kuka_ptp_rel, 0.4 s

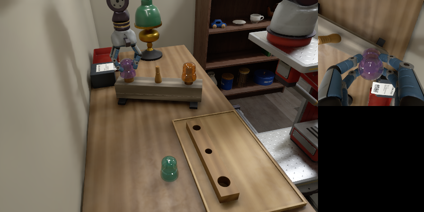R joints 7 52 83 0 45 -15, 860 -82 153, 0 0 -100, 99 14 0, 37, tips 19 -26 146, 18 26 146, -18 27 146, -18 -27 146. Torso joints 530. Base. Camera 896 782 566, -15 -79 -59, -98 21 -5

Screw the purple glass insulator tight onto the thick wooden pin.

PTP_REL {A1 0.09, A2 -0.02, A3 0.08, A4 0.11, A5 0.00, A6 47.80}
GRIP(21.9)
